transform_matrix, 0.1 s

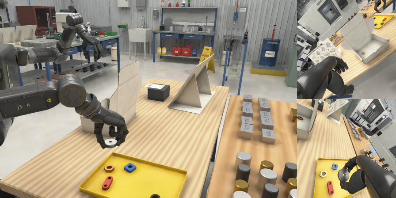R 435 -522 147, 0 -1 -100, 97 23 0, 30, tips 15 23 124, 24 70 126, 7 67 125, -10 42 56, -22 41 51. L 450 184 282, 0 0 -100, -75 66 0, 50, tips 14 -14 124, 21 -79 125, 4 -79 125, -12 -80 121, -27 -82 109. Base. Camera 347 -1157 538, 29 89 -36, 95 -31 1
right matrix: -0.235 0.972 0.003 0.435 0.972 0.235 -0.007 -0.522 -0.007 0.001 -1.000 0.147; gripper: 0.030; thumb: 0.015 0.023 0.124; index: 0.024 0.070 0.126; middle: 0.007 0.067 0.125; ring: -0.010 0.042 0.056; little: -0.022 0.041 0.051
left matrix: -0.663 -0.749 0.001 0.450 -0.749 0.663 0.001 0.184 -0.002 0.000 -1.000 0.282; gripper: 0.050; thumb: 0.014 -0.014 0.124; index: 0.021 -0.079 0.125; middle: 0.004 -0.079 0.125; ring: -0.012 -0.080 0.121; little: -0.027 -0.082 0.109
base: 0.000 0.000 0.000

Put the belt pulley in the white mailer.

right matrix: -0.237 0.972 -0.002 0.398 0.972 0.237 0.001 -0.480 0.001 -0.001 -1.000 0.171; gripper: 0.016; thumb: 0.017 0.039 0.121; index: 0.023 0.060 0.123; middle: 0.006 0.062 0.123; ring: -0.011 0.042 0.057; little: -0.021 0.041 0.052
left matrix: -0.663 -0.749 0.003 0.450 -0.749 0.663 0.001 0.184 -0.002 -0.002 -1.000 0.283; thumb: 0.015 -0.014 0.124
